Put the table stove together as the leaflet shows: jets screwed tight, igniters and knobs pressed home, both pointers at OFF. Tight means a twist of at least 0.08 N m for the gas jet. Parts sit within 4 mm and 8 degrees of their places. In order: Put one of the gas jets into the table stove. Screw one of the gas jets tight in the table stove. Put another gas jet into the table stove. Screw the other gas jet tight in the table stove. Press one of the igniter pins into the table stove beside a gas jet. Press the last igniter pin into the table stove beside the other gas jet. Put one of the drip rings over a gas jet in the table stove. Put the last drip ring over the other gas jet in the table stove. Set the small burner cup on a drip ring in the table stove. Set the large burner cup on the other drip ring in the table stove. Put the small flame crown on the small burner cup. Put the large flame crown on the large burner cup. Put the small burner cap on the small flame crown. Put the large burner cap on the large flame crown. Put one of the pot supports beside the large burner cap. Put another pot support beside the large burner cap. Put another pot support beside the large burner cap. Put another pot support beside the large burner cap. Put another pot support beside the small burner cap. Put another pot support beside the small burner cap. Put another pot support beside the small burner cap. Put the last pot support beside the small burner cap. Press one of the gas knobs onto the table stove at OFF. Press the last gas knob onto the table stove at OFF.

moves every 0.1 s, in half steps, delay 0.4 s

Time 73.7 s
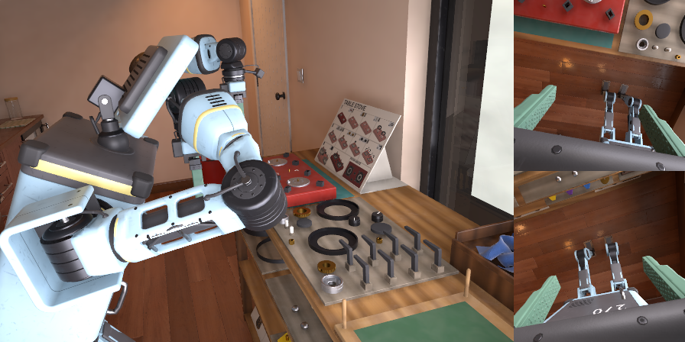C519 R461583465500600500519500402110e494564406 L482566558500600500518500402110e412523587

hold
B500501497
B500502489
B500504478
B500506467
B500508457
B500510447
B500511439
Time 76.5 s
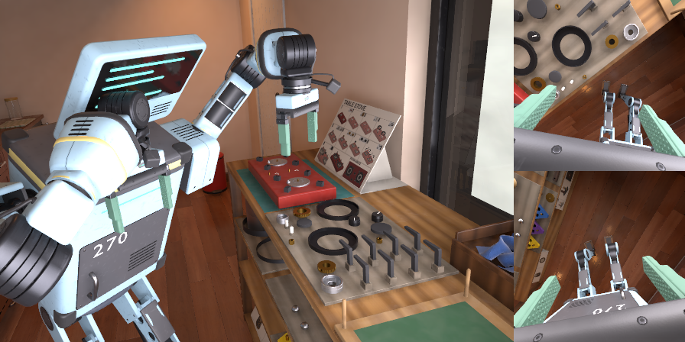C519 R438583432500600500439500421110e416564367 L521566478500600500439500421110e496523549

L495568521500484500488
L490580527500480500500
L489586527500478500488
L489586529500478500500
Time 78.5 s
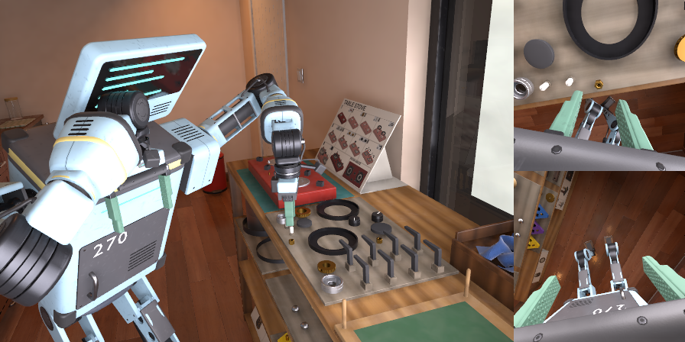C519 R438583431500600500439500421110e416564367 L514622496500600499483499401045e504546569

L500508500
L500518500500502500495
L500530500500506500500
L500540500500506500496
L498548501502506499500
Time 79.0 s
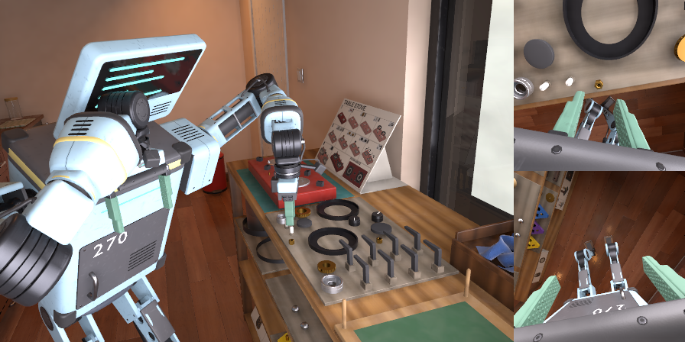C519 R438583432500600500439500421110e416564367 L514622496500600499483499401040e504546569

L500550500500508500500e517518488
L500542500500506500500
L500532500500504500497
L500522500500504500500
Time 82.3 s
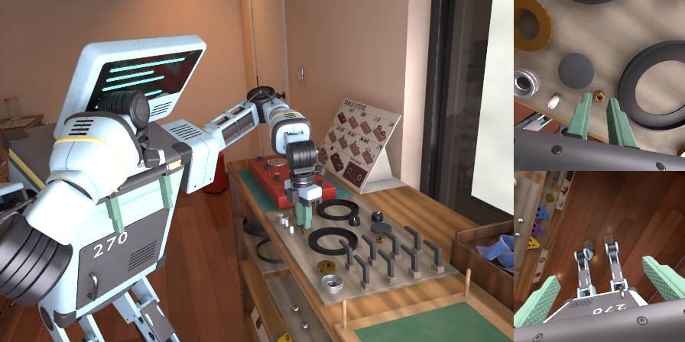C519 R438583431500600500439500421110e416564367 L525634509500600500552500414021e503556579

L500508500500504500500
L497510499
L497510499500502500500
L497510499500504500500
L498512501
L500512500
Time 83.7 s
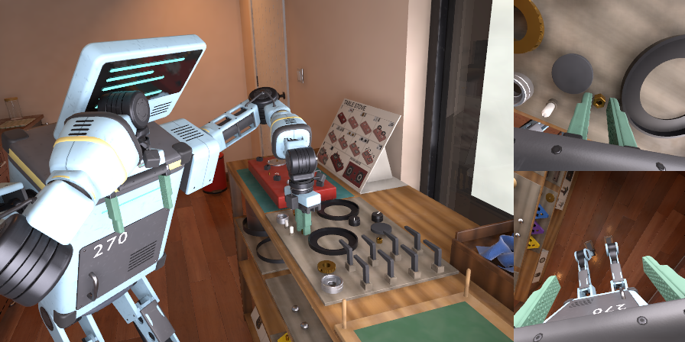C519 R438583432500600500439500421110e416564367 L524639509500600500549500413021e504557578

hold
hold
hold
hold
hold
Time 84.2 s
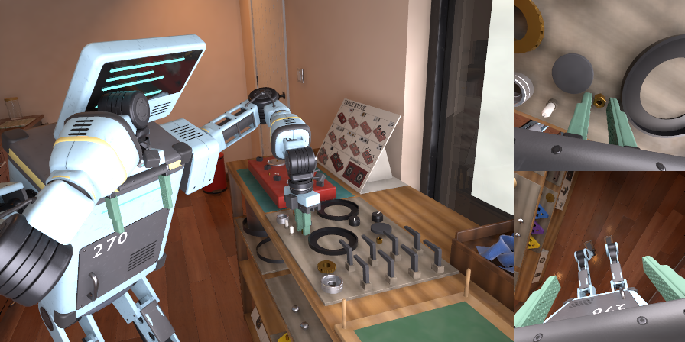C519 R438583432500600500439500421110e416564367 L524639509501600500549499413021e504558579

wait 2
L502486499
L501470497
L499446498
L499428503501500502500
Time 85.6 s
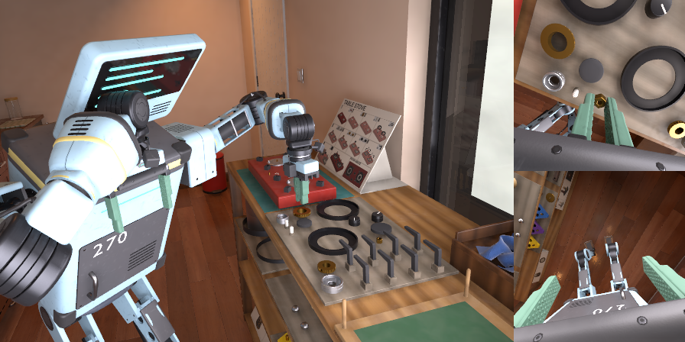C519 R438583432500600500439500421110e416564367 L525617517501600499546499411015e497565589

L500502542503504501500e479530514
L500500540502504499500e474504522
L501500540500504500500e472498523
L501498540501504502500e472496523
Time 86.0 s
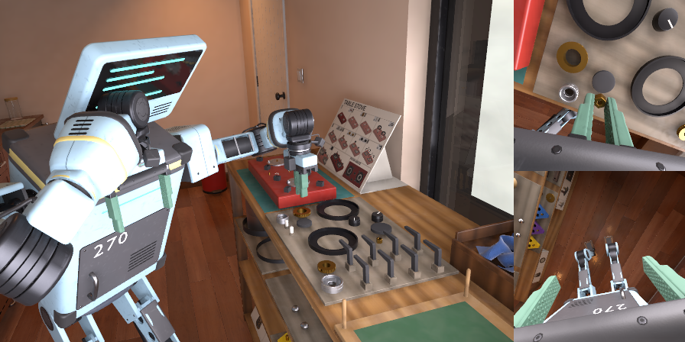C519 R438583432500600500439500421110e416564367 L525616525500600499542499409015e498594590

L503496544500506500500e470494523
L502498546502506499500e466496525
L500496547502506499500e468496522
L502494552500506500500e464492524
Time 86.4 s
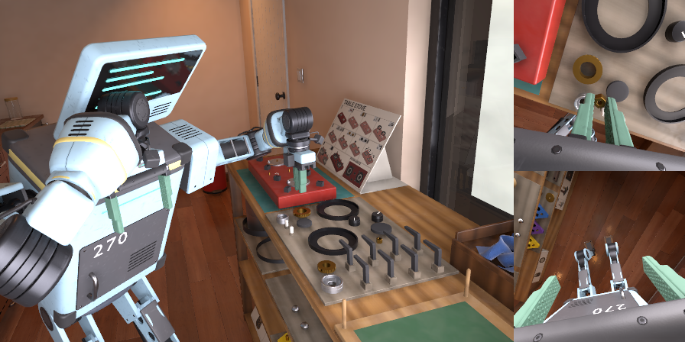C519 R438582432500600500439500421110e416564367 L526615534500600499539500408015e492594595

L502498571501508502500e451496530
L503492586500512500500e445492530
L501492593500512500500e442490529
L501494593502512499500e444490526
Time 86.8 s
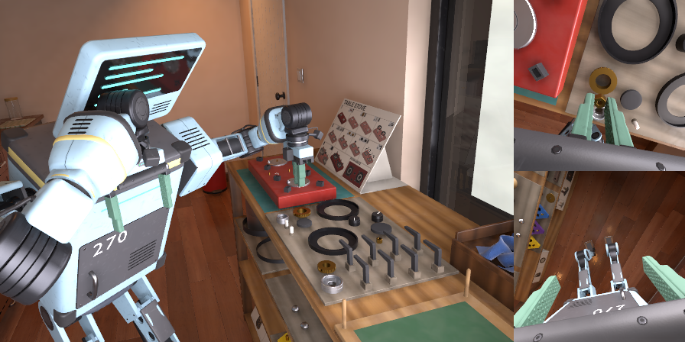C519 R438583431500600500439500421110e416564367 L526615544500600500535500406015e484593600

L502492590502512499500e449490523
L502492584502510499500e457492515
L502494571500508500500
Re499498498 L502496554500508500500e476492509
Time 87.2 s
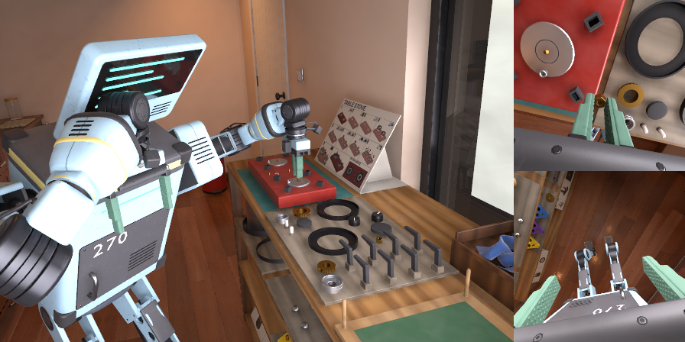C519 R438583432500600500439500421110e416564367 L526613564500600500526500404015e472592606

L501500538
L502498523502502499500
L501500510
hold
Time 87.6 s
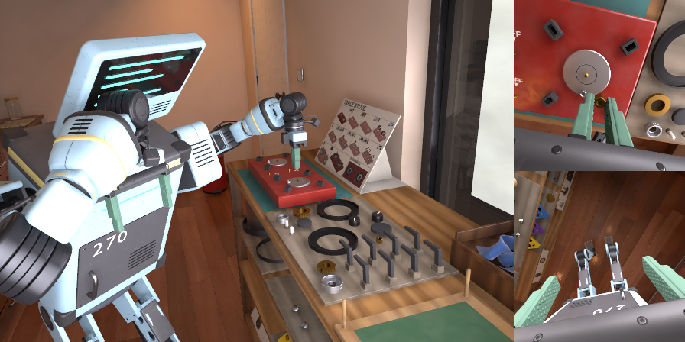C519 R438583432500600500439500421110e416564367 L527612579500600499519499402015e464590609

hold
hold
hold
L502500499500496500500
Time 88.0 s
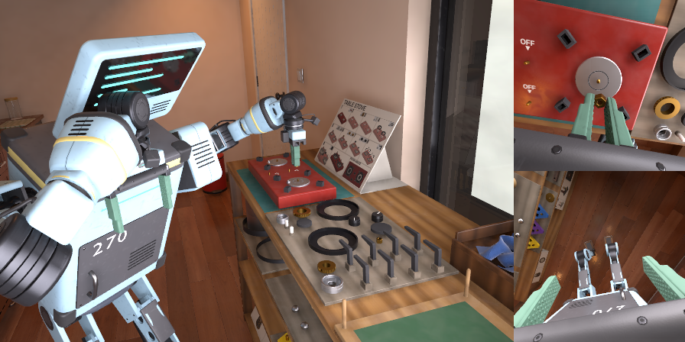C519 R438583431500600500439500421110e416564367 L527612582500600500519500402015e463590610

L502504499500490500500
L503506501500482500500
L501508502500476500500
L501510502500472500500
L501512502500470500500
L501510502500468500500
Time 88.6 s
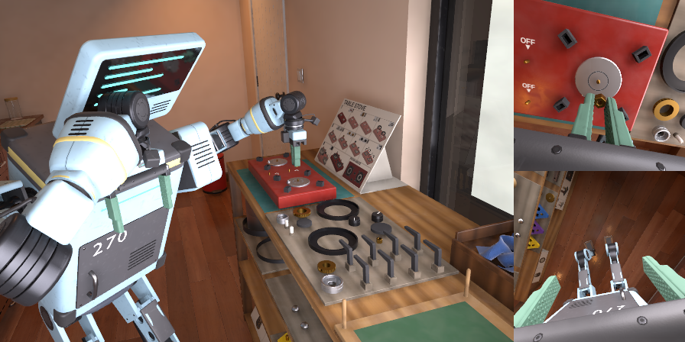C519 R438583431500600500439500421110e416564367 L527613582500600500524500403015e463590609

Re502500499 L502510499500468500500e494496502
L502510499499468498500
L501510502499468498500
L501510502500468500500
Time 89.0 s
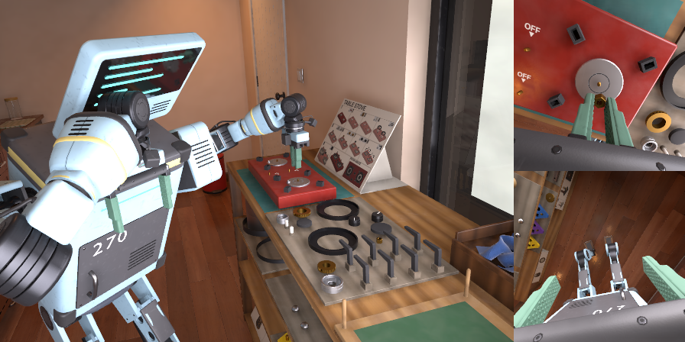C519 R438583432500600500439500421110e416564367 L528615583500600500544500410015e463591610

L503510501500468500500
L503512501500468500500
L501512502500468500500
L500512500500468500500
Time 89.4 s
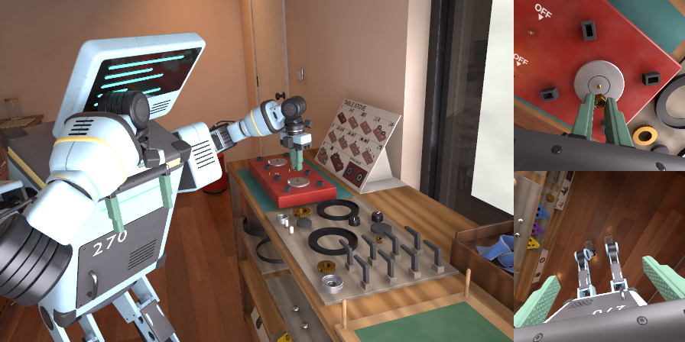C519 R438583431500600500439500421110e416564367 L528617583501600500564500423015e462591610

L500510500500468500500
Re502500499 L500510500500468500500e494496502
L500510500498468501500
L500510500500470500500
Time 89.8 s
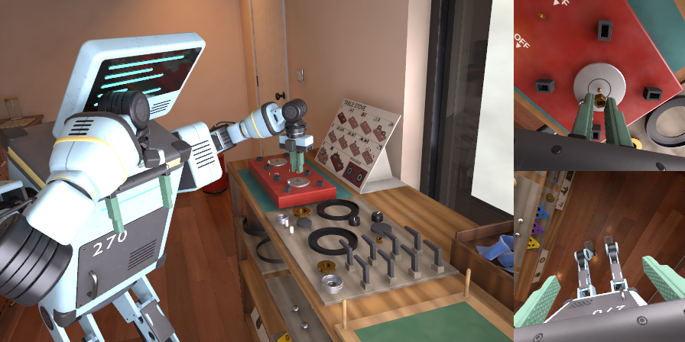C519 R438583432500600500439500421110e416564367 L528619583500600500581500441015e461591610

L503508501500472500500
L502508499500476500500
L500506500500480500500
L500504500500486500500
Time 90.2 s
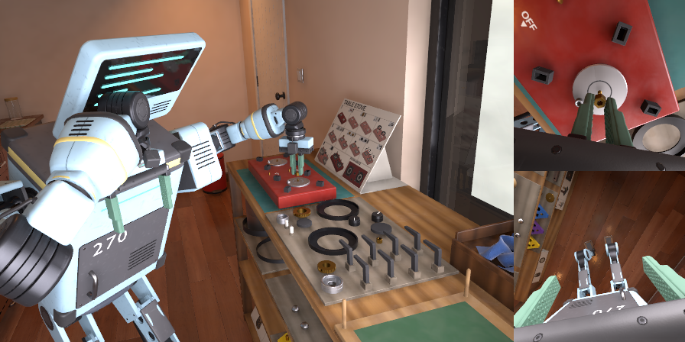C519 R438583431500600500439500421110e416564367 L528622583500600500592500462015e460591610

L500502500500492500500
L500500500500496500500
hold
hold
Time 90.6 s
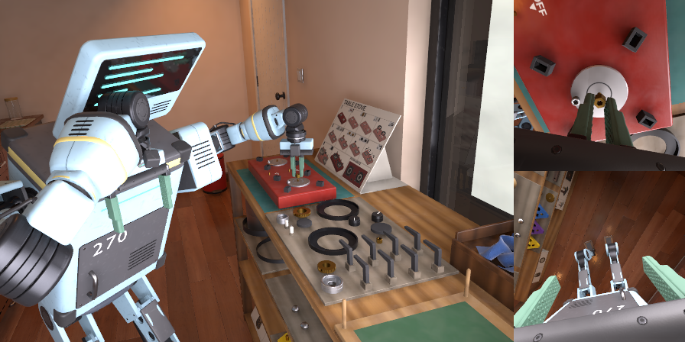C519 R438583432500600500439500421110e416564367 L528623583500600500598500478015e460591610

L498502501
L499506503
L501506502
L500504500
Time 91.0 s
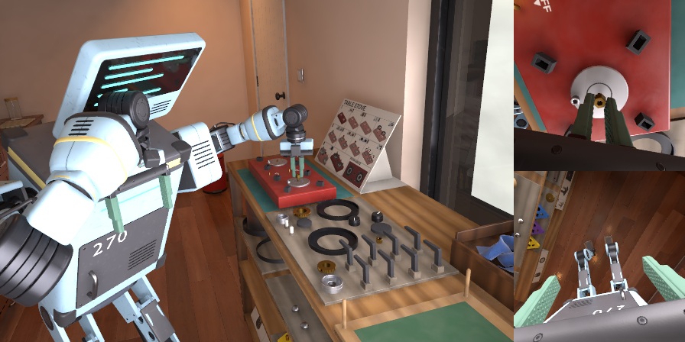C519 R438583432500600500439500421110e416564367 L529623583500600500598500481015e460591610

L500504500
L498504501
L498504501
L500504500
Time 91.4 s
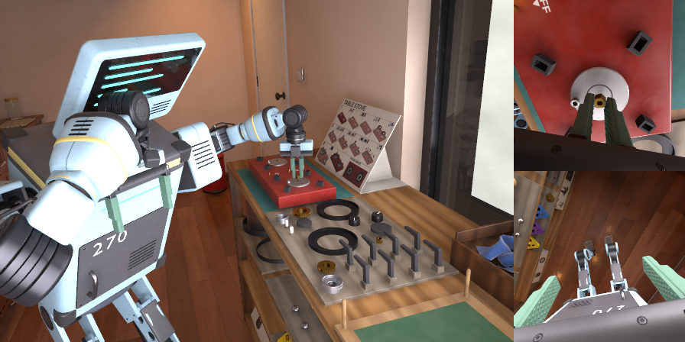C519 R438583432500600500439500421110e416564367 L528624583500600500598500480015e460592610

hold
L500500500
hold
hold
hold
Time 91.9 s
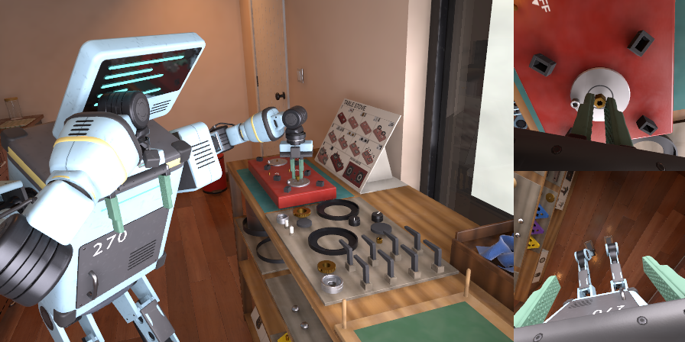C519 R438583431500600500439500421110e416564367 L528625583500600500598500480015e460592610

hold
hold
hold
L502502499
hold
L503504501
L501504502
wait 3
L501504502500502500500
L501504502500514500500
L501504502500532500500
L501504502500554500500
L501504502500570500500
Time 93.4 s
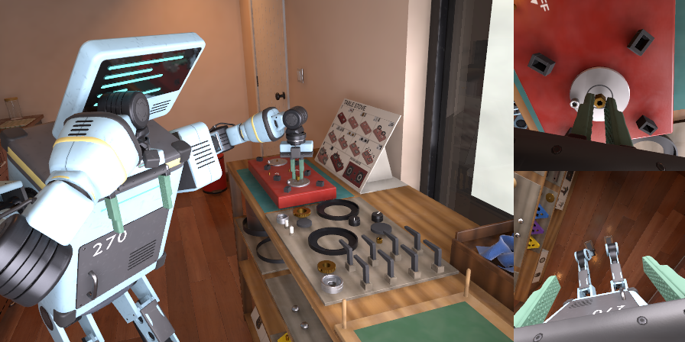C519 R438583431500600500439500421110e416564367 L528625583500600500598500480015e460592610

L501504502502580499500
L501502502501582497500
L501502502499580498500
L503502501500580500500
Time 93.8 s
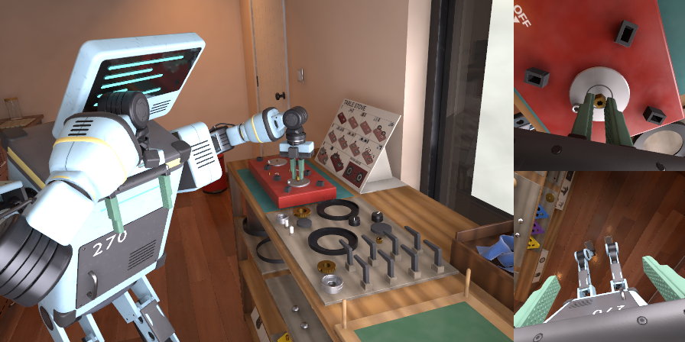C519 R438583431500600500439500421110e416564367 L528625583500600499588500453015e460592610

L503502501500582500500
L503504501500582500500
L503504501500582500500
L502504499500582500500
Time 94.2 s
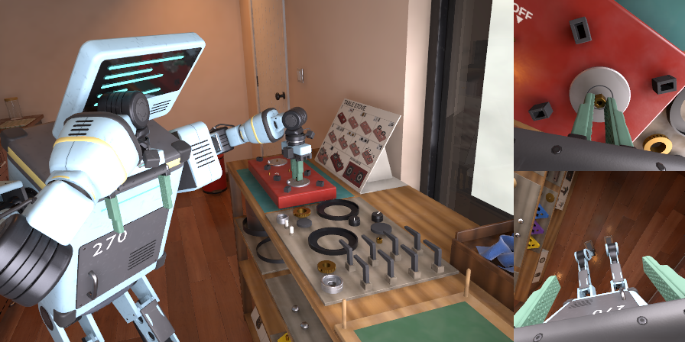C519 R438583431500600500439500421110e416564367 L528626583500600500540500408015e460593610

L504504499499580498500
L504504499499580498500
L504504499500582500500
L504504499500582500500
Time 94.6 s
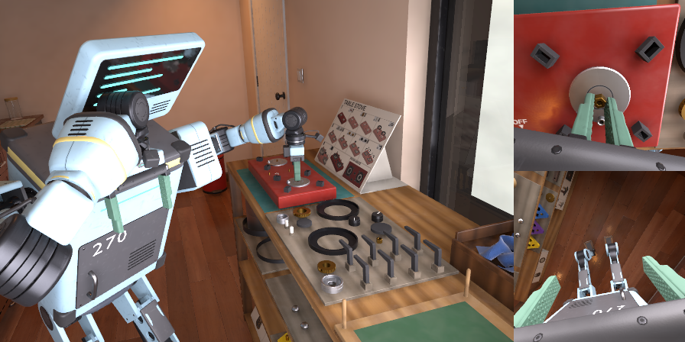C519 R438583431500600500439500421110e416564367 L528626584500600500480500402015e460593610

L503504497500582500500
L501504497497582499500
L501504497498582501500
L501502497500582500500
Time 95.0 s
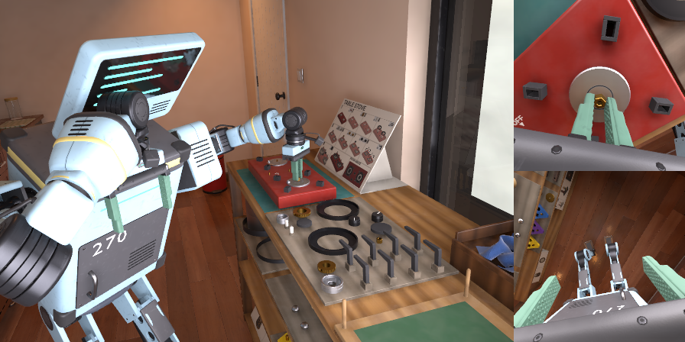C519 R438583432500600500439500421110e416564367 L528626584500600500429500430015e460594610

L501502496500582500500
L501504496498582501500
L501504496498582501500
L499504496498582501500
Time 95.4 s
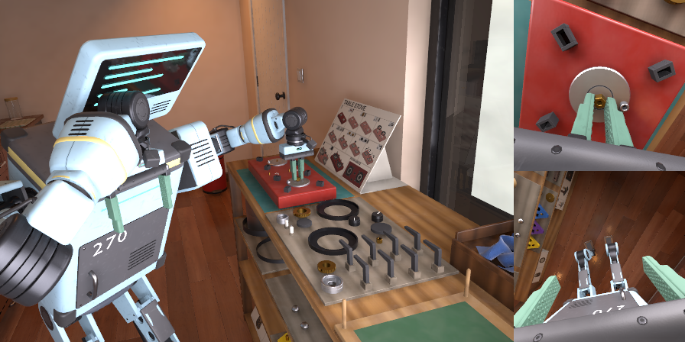C519 R438583432500600500439500421110e416564367 L529626584500600500402500482015e460594610

L499502496498582501500
L499502496498582501500
L499504496500582500500
L499504496500580500500
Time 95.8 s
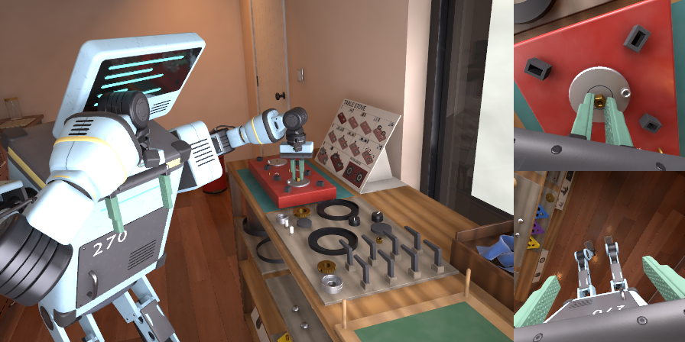C519 R438583432500600500439500421110e416564367 L529626584500600500409500541015e460594610

L497502497498566501500
L497504497498548501500
L497504497498528501500
hold
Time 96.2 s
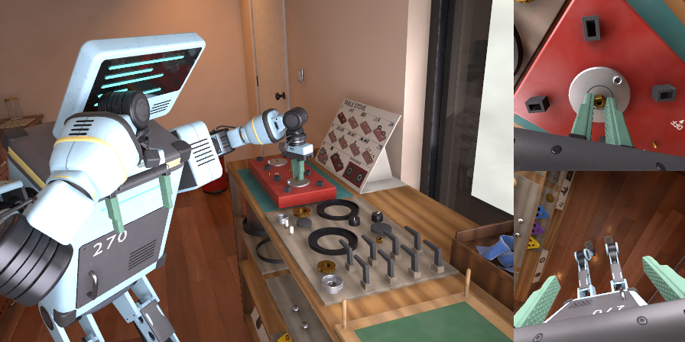C519 R438583432500600500439500421110e416564367 L529626583500600501448499585015e460595610

hold
L497504499499500503515
L497504499499500503510
L500502500
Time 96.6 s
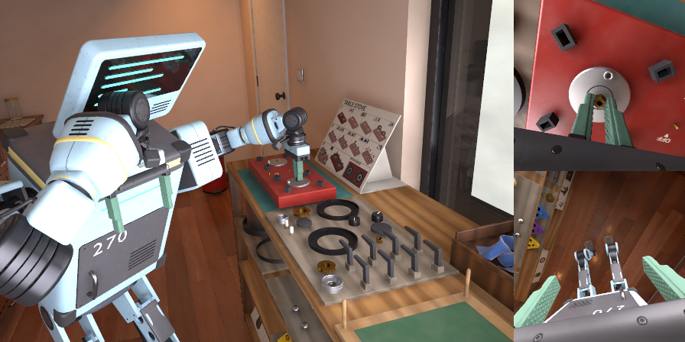C519 R438583432500600500439500421110e416564367 L529626583500600500469500595015e460595610

L500500500500496500500
L500500500500478500500
L500500500500454500500
L500500500500426500500
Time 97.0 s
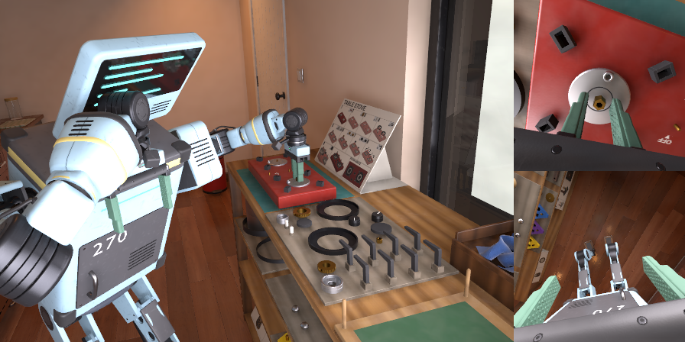C519 R438583431500600500439500421110e416564367 L529627583499600500469500595025e460595610

L500500500500404500500e500498500
L500500500500394500500
L500500500500392500500e498496501
L500500500500394500500e497482503
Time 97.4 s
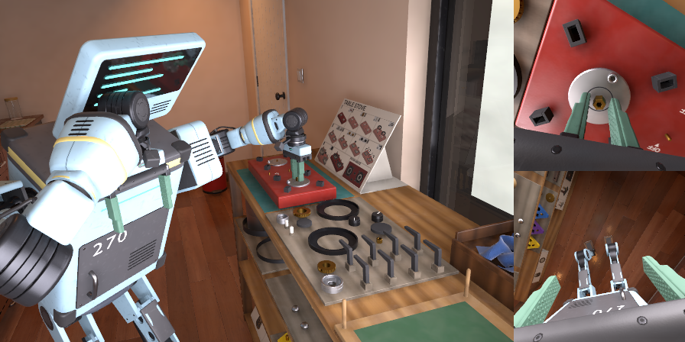C519 R438583431500600500439500421110e416564367 L529627583500600500440500580025e460596610

L502500499501394502500
L500500500501392502500e501492502
L500498500500392500500
L500500500500392500500
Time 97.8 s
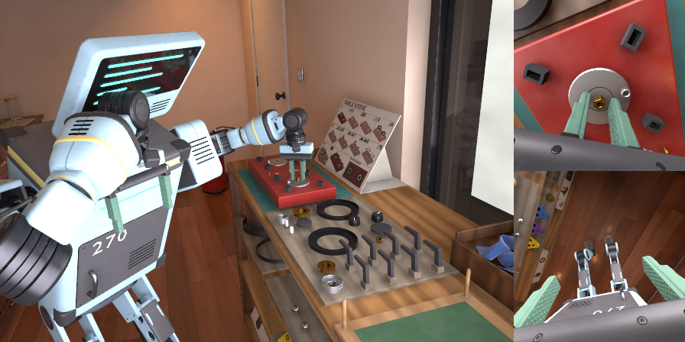C519 R438582432500600500439500421110e416563367 L529627583500600499401500514025e459594610

L502498499500392500500
L500500500500392500500e500500500
L500500500500392500500
L500500500500392500500
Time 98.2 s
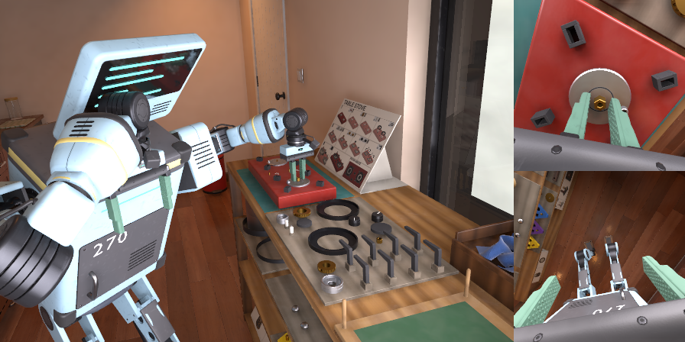C519 R438583431500600500439500421110e416564367 L529626584500600500415500447025e460593610

L500500500500392500500
L500500500500392500500e500500500
L498502501500392500500
L500502500500392500500
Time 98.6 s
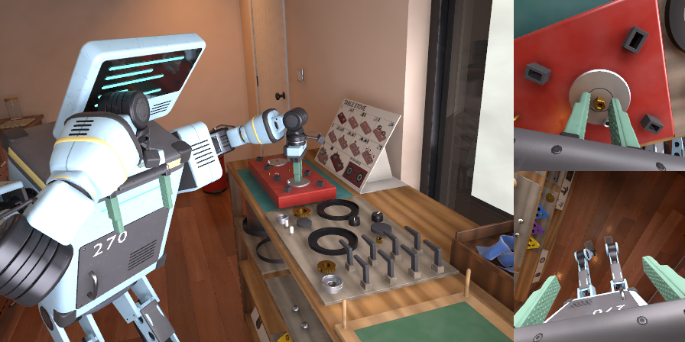C519 R438583431500600500439500421110e416564367 L529626584500600500489500401025e460594610

L500500500500396500500e500502500
L500500500500414500500
L499500498500438500500
L499500498500468500500
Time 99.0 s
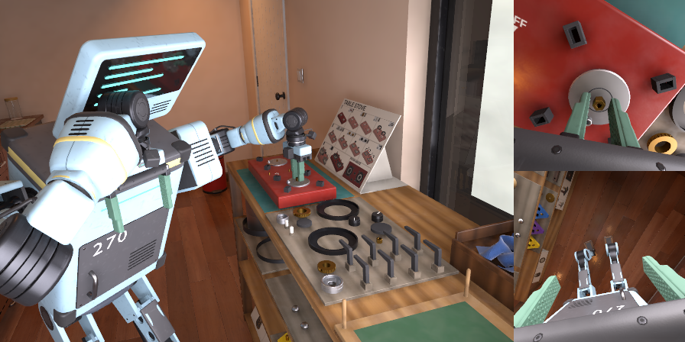C519 R438583432500600500439500421110e416564367 L529627583500600500564500423025e460595610

L500500500500490500500
hold
hold
L500500500500500500495
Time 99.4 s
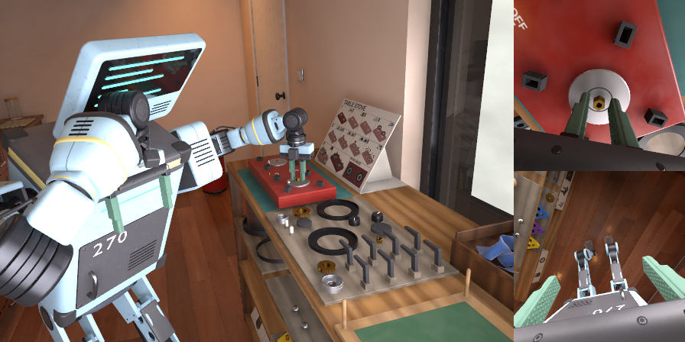C519 R438583431500600500439500421110e416564367 L529627583500600500592500461025e460595610

hold
L500500500500500500495
hold
L502500499500500500495
hold
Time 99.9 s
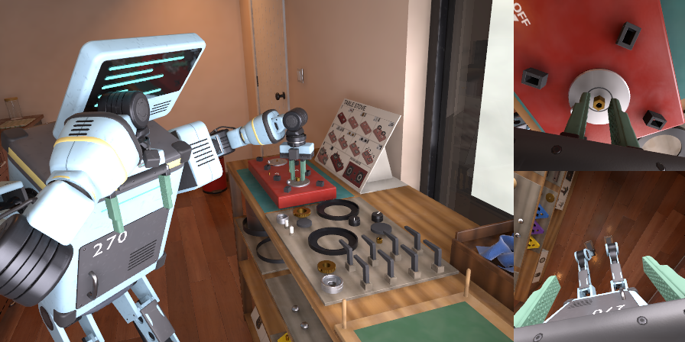C519 R438583432500600500439500421110e416564367 L529627583500600500592500462020e460595610

L502500499500500500495
hold
L500500500
hold
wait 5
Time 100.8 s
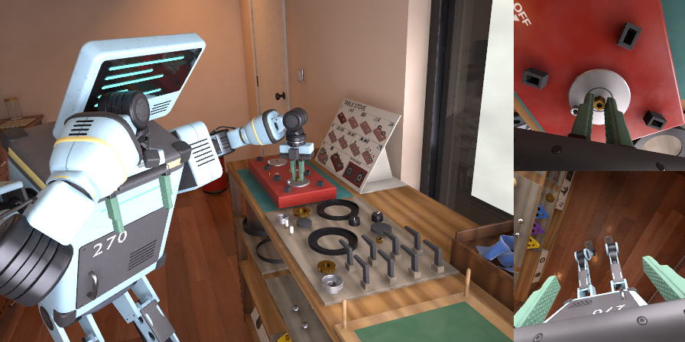C519 R438583432500600500439500421110e416564367 L528627583500600500592500462016e460595610

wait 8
L500500500500506500500
L500500500500520500500
L500500500500528500500
L500500500500530500500
L500500500500532500500
L500500500500532500500
L500500500500532500500
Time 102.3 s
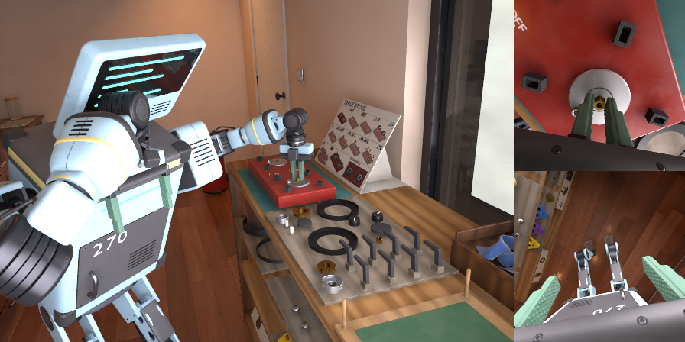C519 R438583432500600500439500421110e416564367 L528627583500600500587500451016e460595610

L500500500500530500500
L500500500500530500500
L500500500500532500500
L500500500500532500500
